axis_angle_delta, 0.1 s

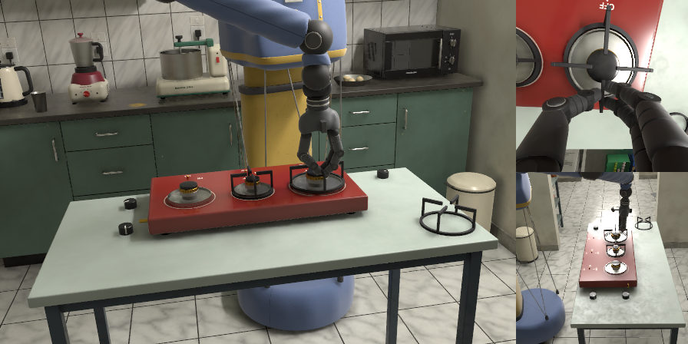R 743 -272 130, -7 8 -99, 21 97 7, 0, tips 0 -11 176, 15 11 178, -15 11 177. Base. Camera 1953 -950 632, -87 35 -34, 39 92 -5

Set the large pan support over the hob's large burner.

position: 0.0 -0.1 -0.3; rotation: 0.15 0.99 0.04 0.2; thumb: 0.0 2.5 -1.4; index: 0.0 -2.4 -1.2; middle: 0.0 -2.0 -0.9
base: 0.0 0.0 0.0
